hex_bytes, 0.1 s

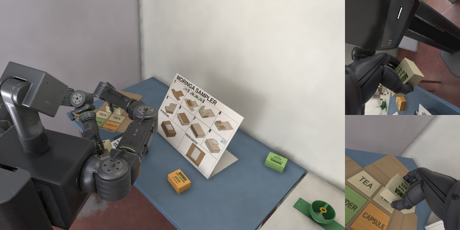R -261 828 1111, 3 99 10, 26 -10 96, 53, tips 13 5 104, 18 71 105, 4 71 105, -11 71 102, -23 71 92. L -258 764 746, 45 88 -12, -2 14 99, 53, tips 13 -8 105, 17 -73 106, 4 -73 105, -11 -73 102, -23 -74 92. Base. Camera 1709, 2 62 79, 100 -4 0

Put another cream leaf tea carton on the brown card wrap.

7FD8027FB800800800873800800800800800800800800800800800800800800800800800800800800800880800800800800800800800800800800800800800800800800800800
